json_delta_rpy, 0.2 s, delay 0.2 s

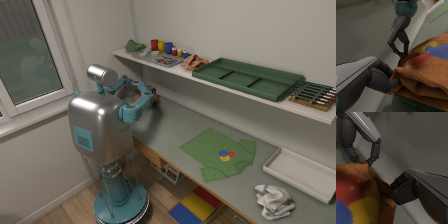R 712 78 896, 25 1 -97, 97 3 25, 0, tips 12 46 122, 22 53 125, 5 57 127. L 726 202 895, 21 -28 -94, -55 76 -35, 0, tips 21 -45 121, 23 -61 126, 5 -58 125. Base. Camera -763 -1158 1875, 69 50 -52, 54 -83 -9

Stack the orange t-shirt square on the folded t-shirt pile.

{}
